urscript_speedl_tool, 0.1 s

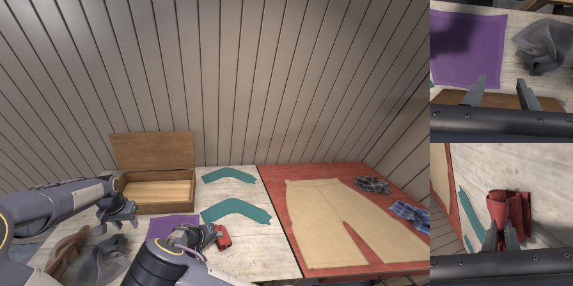R 21 747 319, 68 66 33, -60 75 -28, 9. L -337 575 282, 0 100 0, -100 0 -7, 50. Base. Camera 795, 0 56 83, 100 0 0

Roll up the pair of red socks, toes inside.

speedl(in_tool([0.000, 0.035, -0.005, 0.42, 0.01, -0.01]), a=5) # right
rq_move(241) # right
speedl(in_tool([0.000, 0.000, 0.000, 0.00, 0.00, 0.00]), a=5) # left
rq_move(138) # left
set_base([0.000, 0.000, 0.00])
